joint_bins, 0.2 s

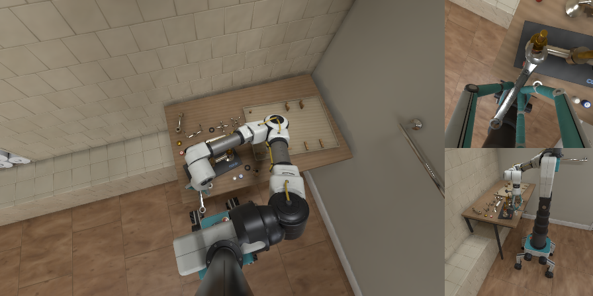R joints 65 26 -82 132 -115 96 18, 258 28 868, 3 12 -99, -11 -99 -13, 11, tips 0 -18 199, 3 8 196, -4 8 196. Torso joints 365. Base. Camera 56 -22 1865, 34 -11 -93, -30 -95 0

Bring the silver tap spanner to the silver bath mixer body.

129 128 129 126 129 127 125 31 128 128 128 128 128 128 128 128 128 128 128 128 128
